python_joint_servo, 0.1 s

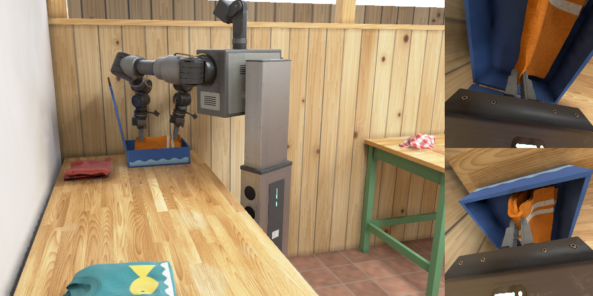R joints 92 2 -115 94 -60 -11 120, 523 -7 122, 21 10 -97, -86 50 -13, 9. L joints 94 14 -120 80 -57 3 -142, 611 150 121, 14 -4 -99, -86 49 -14, 9. Torso joints 810. Base. Camera -1193 1327 590, 69 -68 -24, -70 -71 0
right.servo_j([1.613, 0.038, -2.000, 1.633, -1.045, -0.196, 2.093])
right.gripper.move(0.009)
left.servo_j([1.643, 0.250, -2.096, 1.392, -0.994, 0.044, -2.485])
left.gripper.move(0.009)
torso.move(0.810)
base.move(0.000, 0.000, 0.000)

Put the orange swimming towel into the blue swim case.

right.servo_j([1.607, 0.038, -2.004, 1.625, -1.041, -0.199, 2.085])
right.gripper.move(0.005)
left.servo_j([1.637, 0.243, -2.098, 1.375, -0.990, 0.046, -2.491])
left.gripper.move(0.005)
